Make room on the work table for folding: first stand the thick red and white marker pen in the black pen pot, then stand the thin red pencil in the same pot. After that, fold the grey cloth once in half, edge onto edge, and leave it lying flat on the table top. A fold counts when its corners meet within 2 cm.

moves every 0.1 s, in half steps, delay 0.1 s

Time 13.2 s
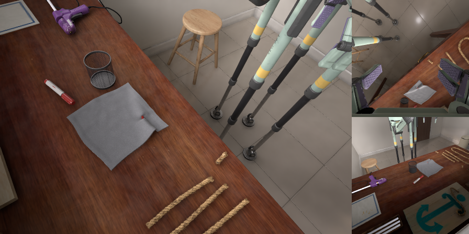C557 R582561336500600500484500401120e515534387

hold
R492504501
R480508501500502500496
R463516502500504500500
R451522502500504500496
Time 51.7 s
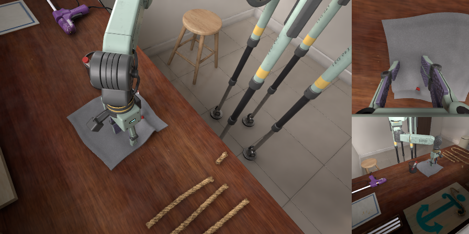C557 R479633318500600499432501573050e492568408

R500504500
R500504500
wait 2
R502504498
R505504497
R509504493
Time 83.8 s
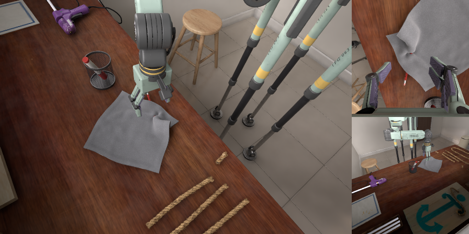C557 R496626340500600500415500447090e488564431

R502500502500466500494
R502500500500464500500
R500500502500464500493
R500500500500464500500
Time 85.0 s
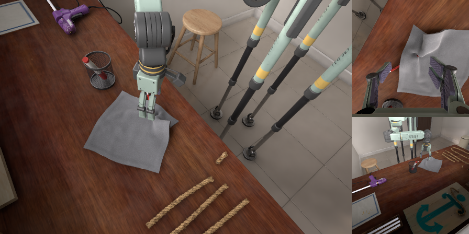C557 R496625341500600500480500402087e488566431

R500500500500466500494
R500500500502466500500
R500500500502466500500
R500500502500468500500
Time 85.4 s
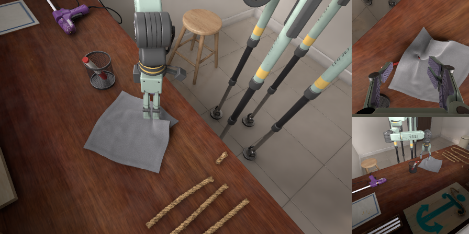C557 R496625341500600501507501400081e488567431

R500500502500472500500
R500500502500480500500
R500500500500486500500
hold
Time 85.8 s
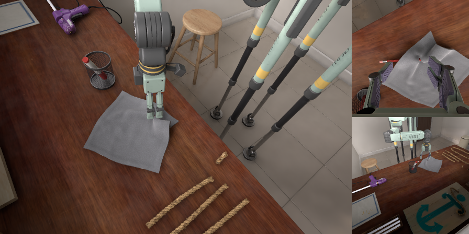C557 R496625341500600500523500403081e488567431

hold
R500504500
R500506500500498500500
R500510500498498500500
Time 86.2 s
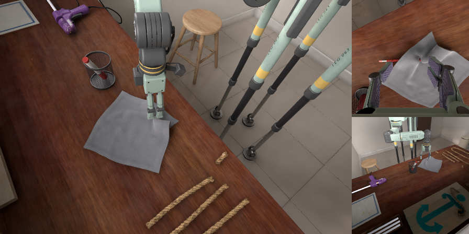C557 R496626341500600500525500403081e487568431

R498514500498498500505e497518504
R496518501498498500500
R498518500498496500500
R498518502498496502500
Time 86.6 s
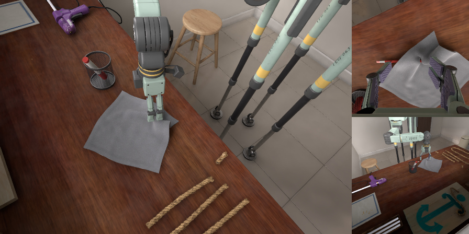C557 R495630341500600499527499404086e487571432

R498514500
R498512500498498500500
R498508500
R500504502500500500503
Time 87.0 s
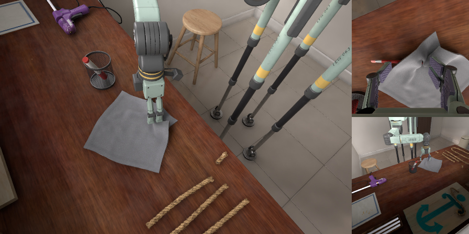C557 R495632341500600498528498404086e487573433

R500502500
R500502500500500500496
hold
hold
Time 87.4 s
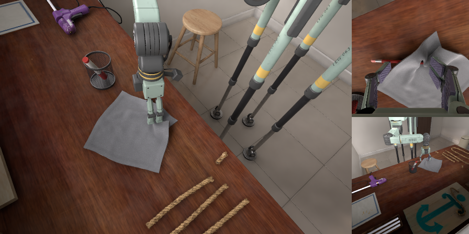C557 R495632342500600498528498404084e487573433

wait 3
R500502500
hold
hold
R500504500
hold
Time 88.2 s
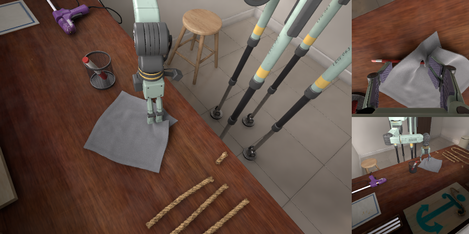C557 R495633341500600497528497404084e487573433

hold
hold
hold
hold
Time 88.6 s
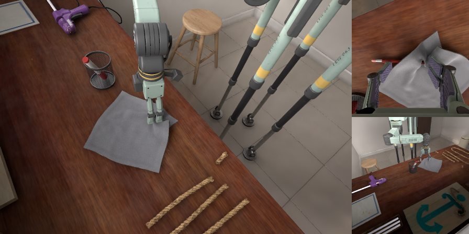C557 R495633341500600497528497404084e487573433

hold
hold
R500498500500502500500
R502496500
R504498501500504500500
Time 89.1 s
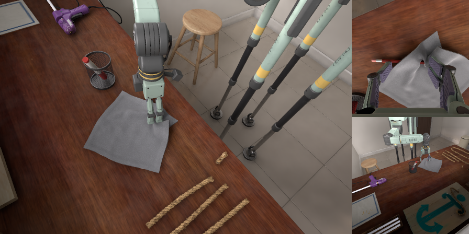C557 R495632342500600497527497404084e487573433

R504500503500506500500
R504502503498506500500
R502502500498504500500
R502502500
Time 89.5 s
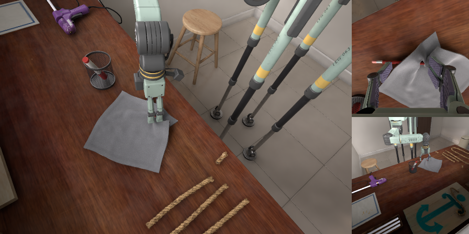C557 R496632342500600496524496403084e487573434

R500502500500502500500
hold
hold
hold
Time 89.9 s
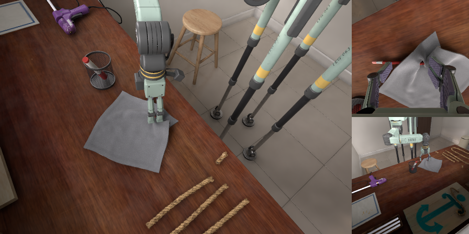C557 R496632342500600496523496403084e487573434

hold
R500502500
hold
R500504500
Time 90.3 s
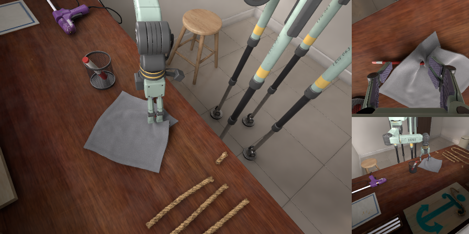C557 R496633342500600496523496403084e487573434

hold
hold
hold
R500502500500500500494
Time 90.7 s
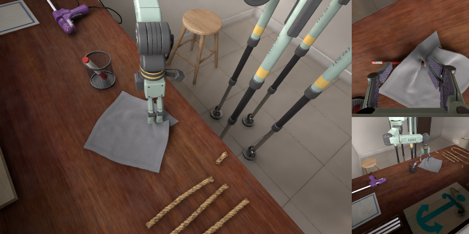C557 R496633342500600496523496403084e487573435

R500502498
R501500496500500500488
R501500494
R501502494500500500490
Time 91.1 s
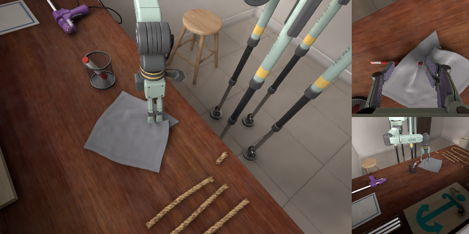C557 R496633341500600496523496403072e487573434

R501500494
R503502492500500500490
R503502492
R501502494500500500492
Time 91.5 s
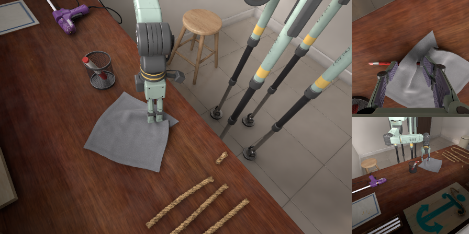C557 R496632340500600495523495403059e487573433

R501502494498500500500
R503502492498500500490
R503502492
R501502494
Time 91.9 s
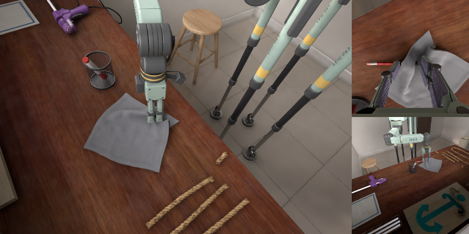C557 R497632338501600494523494403046e487573432

R501502496
hold
hold
hold
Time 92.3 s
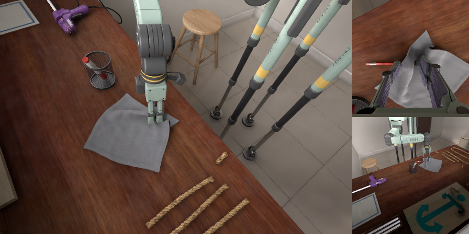C557 R497632338501600494523494403046e487573431

hold
R500504498498500500496
R501504496
R501504494498500498490
R501504494
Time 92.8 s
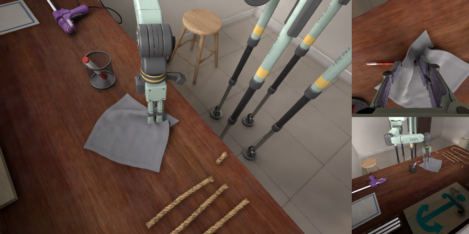C557 R497632337501600494522494403041e487573431

R503504494498500500490
R503504494498500500495
R501504492498500500492
R501504492496500499500
